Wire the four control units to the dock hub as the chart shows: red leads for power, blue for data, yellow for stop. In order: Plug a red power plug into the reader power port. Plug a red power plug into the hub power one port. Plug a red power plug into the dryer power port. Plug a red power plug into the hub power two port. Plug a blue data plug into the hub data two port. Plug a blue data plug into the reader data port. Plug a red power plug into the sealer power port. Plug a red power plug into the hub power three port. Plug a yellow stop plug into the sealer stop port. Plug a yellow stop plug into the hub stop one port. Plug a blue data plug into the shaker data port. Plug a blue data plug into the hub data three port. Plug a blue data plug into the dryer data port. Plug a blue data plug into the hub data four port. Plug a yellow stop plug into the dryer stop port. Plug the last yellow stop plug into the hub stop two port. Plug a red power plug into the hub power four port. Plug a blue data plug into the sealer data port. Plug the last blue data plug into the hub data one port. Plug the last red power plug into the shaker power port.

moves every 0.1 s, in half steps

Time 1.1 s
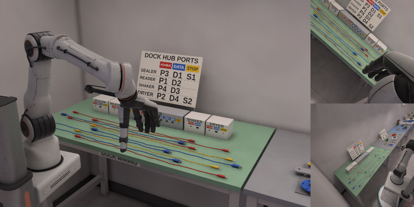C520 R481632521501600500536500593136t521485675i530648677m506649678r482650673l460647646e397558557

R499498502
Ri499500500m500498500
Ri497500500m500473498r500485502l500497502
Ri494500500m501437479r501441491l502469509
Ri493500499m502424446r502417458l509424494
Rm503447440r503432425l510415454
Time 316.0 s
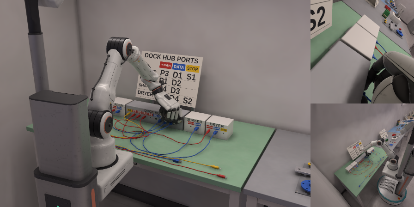C520 R520698699498600500584502447004t521550654i525585658m509564589r486561580l469559572e458576632

Rt504493501i500502499m500499508r500497509l501498507
Ri500499500m500500508r500499506l501499504
R498500499498500499500t503496502m500499507r500500504l501500503
R496500495t503497502i500499500m500498506r500500503l501500502
R493500493m500500503r500500503l500500502
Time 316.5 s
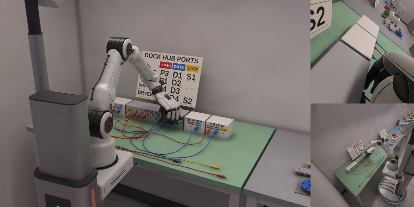C520 R520697699498600500585502447009t524545654i525588657m509562602r486557589l470556579e458576632

R490500486m500500502r500500503l500500502
R486496478t500497502r500500503l500500502
R481486468t499498502r500500503l501500502
R478474461t498499501l501500502
R479462452500504500500t498502500l501500502
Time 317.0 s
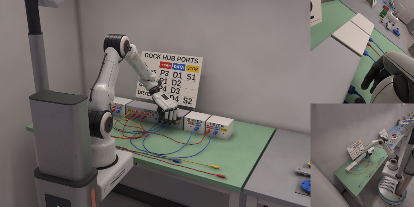C520 R516696694498600500585502447011t526542656i525588657m509562605r486557594l470556583e455571627

R485458444500508500500t499503499
R500464435499514502500t499503499
R515476428499522502500
R531488422497530501500
R543494418498536499500
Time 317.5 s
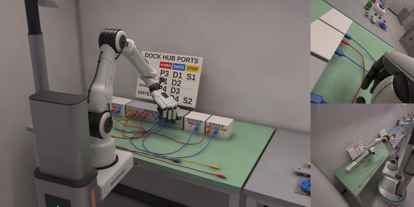C520 R516687677498600501577502436008t524545655i525588657m509562605r486557594l470556584e454564615

R547498416498538499500
R548498414497538501500
R548498414497538501500
R547498416498538499500
R547498416497538498500
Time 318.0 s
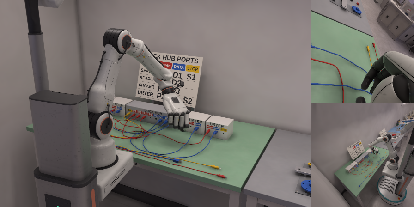C520 R530687653498600502547502412008t524546655i525588657m509562605r486557594l470556584e460563610

R547498416497538498500
R547500416498538499500
R547500416498538499500
R547498416497538498500
R547498416497538498500
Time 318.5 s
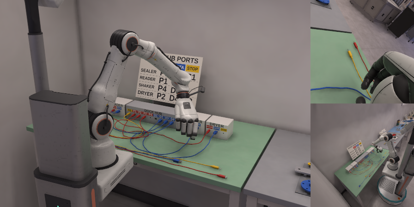C520 R541687633499600502517502401008t524546655i525588657m509562605r486557594l470556584e468565605

R546498418498536499500
R546500418498536499500
R544504421497536501500
R543510425496538499500
R539522432497538498500
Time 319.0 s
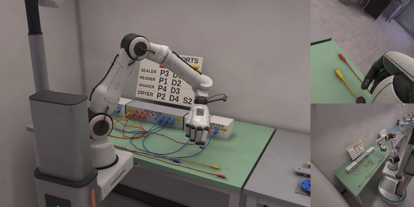C520 R555688609499600501478501402008t524546655i525588657m509562605r486557594l470556584e480569601

R533532440498536499500
R526536450498532499500
R520534460498526499500
R513524473498518499500
R507514483499512497500
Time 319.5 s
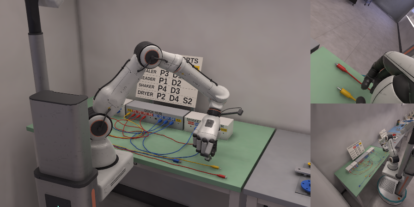C520 R562696596499600500453500412008t524546655i525588657m509562605r486557594l470556584e492576598

hold
R498500499
hold
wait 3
R497498501
hold
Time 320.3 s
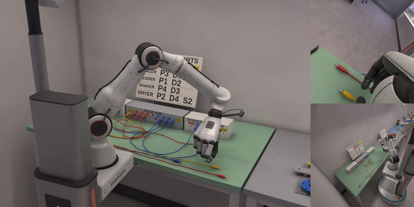C520 R563697596501600500451500413008t524546655i525588657m509562605r486557594l470556584e492577598

hold
R499502497i500498500
R503510495t500501499i500497499
R510520492t501506498i501493497m500500497r500500497l500500498
R516526491t500501500i500498499m499500500r500500499l500499500
R516528491i500501501
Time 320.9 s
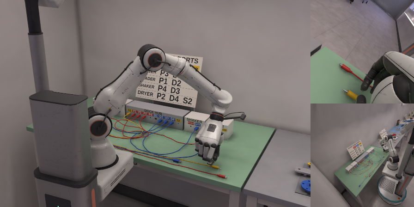C520 R565701594500600500451500413002t525549654i526583655m509561603r486557592l470556583e495579598

R510530492r500500501
R504524493l500500501
R499518497
R498512499
R498508499500498500500
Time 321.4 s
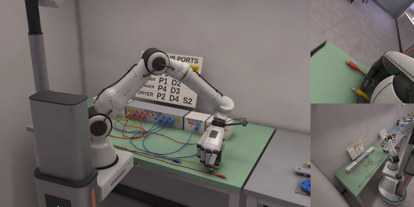C520 R567708593500600500451500413005t524547654i526585656m508562605r486557593l470555585e499583599

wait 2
Ri499502501
hold
Rt500503500i500498501
Rt500505500i500496501
Rt500505500
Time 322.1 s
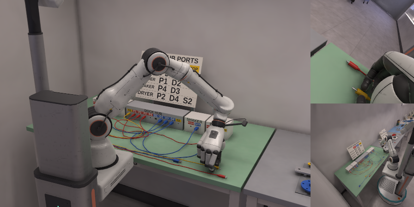C520 R567708593500600500451500413003t524549654i526584656m508561605r486557593l470555585e499583599

Rt500504500i500496500
Rt500499500i500499500
Rt501507496i501492496m500501498r500500498l501501498
Rt502516491i503484491m500500496r500500496l501501496
Rt503523487i504479487m500500495r500500496
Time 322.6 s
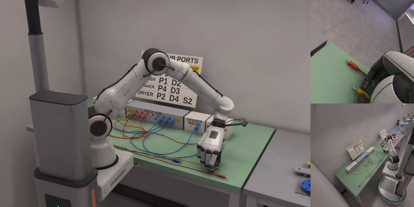C520 R567708593500600500451500413000t525553653i526580655m509562602r486557591l470556583e499583599

Ri504480488m500500495r500500496l501501496
Rt503521489i504479488m500500496r500500496l501501496
Rm501500496r500500496
R497498501m501500496r500501496l500501497
Rm500500496r499501496l500501497
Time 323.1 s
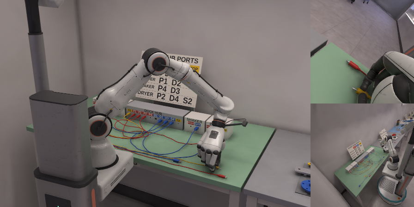C520 R567708593500600500451500413000t524554653i526580655m509562595r486557585l470557577e499583599

Rt504521489m500500496r499501496l500501497
R497496501m500501497r499501497l500501497
R497490501
R499480502500496500500m500502498r500502498l500501498
R499470504498490499500
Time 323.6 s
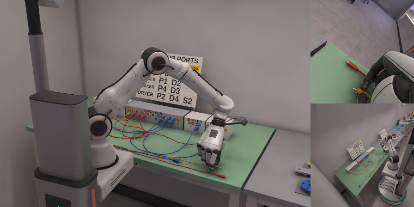C520 R567706593500600500452500412000t524554653i526580656m509563590r486559580l469559573e498582599

R501460510498480496500
R500454514499474494500r499502499
R498448518499468494500
R499448519497466493500
R500448522497464493500
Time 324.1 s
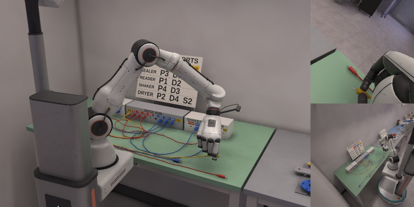C520 R567694597505600499476500403000t524554653i526580656m509564589r485561579l469560572e487573599

R502454523497464493500
R502462530499464494500
R503472538500464493500
R506484548500464493500
R508492553500462493500
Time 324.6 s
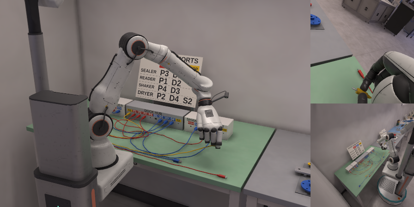C520 R569686605510599501507500400000t524554653i526580656m509564589r485561579l469560572e476566599

R508498556502464494500
R509498559503464492500
R509498559503464492500
R507498558504462493500
R509504552504462493500
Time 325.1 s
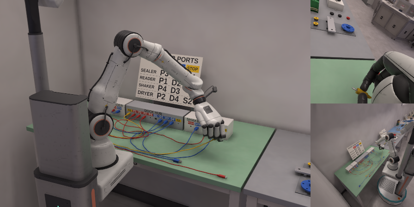C520 R572685623515599507544499410000t524554653i526580656m509564589r485561579l469560572e471564600

R509508547504462493500
R505516542506464494500t505521490i504479487
R504520537507464493500
R505526532507464493500
R507526529506464494500
